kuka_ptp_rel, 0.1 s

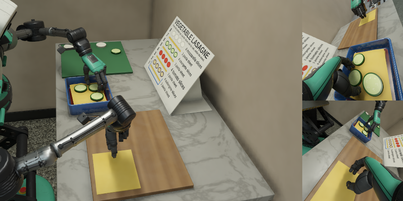R joints 97 79 -72 101 115 -88 -61, 463 -338 67, -2 -17 -99, 8 98 -17, 27, tips 15 25 125, 24 68 125, 6 68 125, -10 41 66, -21 39 60. L joints 81 57 -61 124 80 -68 9, 470 86 48, 0 -1 -100, -58 82 -1, 60, tips 15 -9 124, 24 -84 125, 6 -85 125, -10 -40 66, -21 -39 60. Torso joints 159. Base. Camera 317 -1045 771, 28 77 -57, 95 -30 6

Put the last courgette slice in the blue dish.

R: GRIP(27.0)
L: PTP_REL {A1 0.59, A2 -0.22, A3 0.44, A4 -0.14, A5 0.62, A6 -0.71, A7 0.10}
L: GRIP(62.8)
L: SET_thumb({thumb_x -0.1, thumb_y 1.1, thumb_z 0.0})
L: SET_index({index_x 0.0, index_y -0.9, index_z 0.0})
